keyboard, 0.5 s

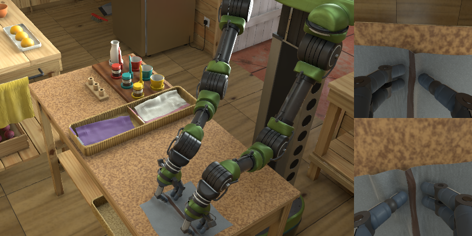R 13 1166 1025, 3 100 2, 86 -4 51, 18, tips 0 -17 144, 12 19 147, -12 19 147. L 105 1167 882, 3 100 2, -85 3 -53, 17, tips 0 16 144, 12 -18 146, -12 -18 146. Base. Camera 1183, 2 61 79, 100 -3 0

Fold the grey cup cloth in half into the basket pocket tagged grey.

R> z16 thumb 0 -5 1 index 0 -2 0 middle 0 -1 0 L> z20 thumb 0 5 1 middle 0 1 1
